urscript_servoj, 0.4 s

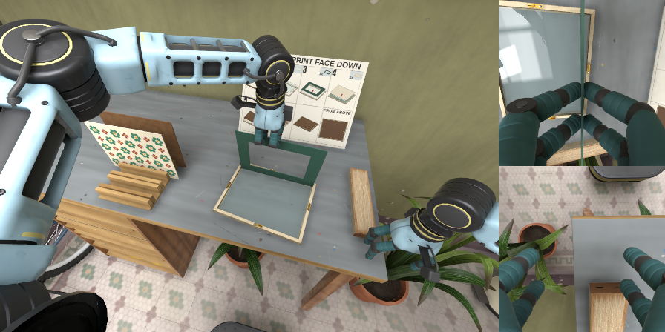R joints 57 70 -72 123 74 -85 -38, 386 -263 915, 0 0 -100, 0 100 0, 80, tips 19 -48 131, 19 48 131, -19 48 131, -19 -48 131. L joints 111 22 -110 83 -77 73 52, 553 69 1052, 17 -4 -98, 98 -9 18, 0, tips 19 6 130, 19 -6 129, -19 -6 130, -19 7 130. Torso joints 736. Base. Head 14 49. Camera 130 18 1434, 64 16 -75, 25 -97 0
servoj([1.0022, 1.2186, -1.2490, 2.1495, 1.2918, -1.4915, -0.6557]) # right
rq_move(73) # right
set_thumb([0.019, -0.048, 0.131]) # right
set_index([0.019, 0.048, 0.131]) # right
set_middle([-0.019, 0.048, 0.131]) # right
set_ring([-0.019, -0.048, 0.131]) # right
servoj([1.9319, 0.3823, -1.9241, 1.4465, -1.3389, 1.2826, 0.9112]) # left
rq_move(255) # left
set_thumb([0.019, 0.006, 0.130]) # left
set_index([0.019, -0.006, 0.129]) # left
set_middle([-0.019, -0.006, 0.130]) # left
set_ring([-0.019, 0.007, 0.130]) # left
set_torso([0.736])
set_base([0.000, 0.000, 0.0000])
set_head([0.2489, 0.8494])

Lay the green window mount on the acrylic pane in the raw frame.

servoj([1.9117, 0.3651, -1.9202, 1.3955, -1.3516, 1.2701, 0.8275]) # left
set_thumb([0.019, -0.002, 0.126]) # left
set_index([0.019, 0.008, 0.123]) # left
set_middle([-0.019, 0.009, 0.122]) # left
set_ring([-0.019, -0.008, 0.122]) # left
set_base([0.000, 0.000, -0.0001])
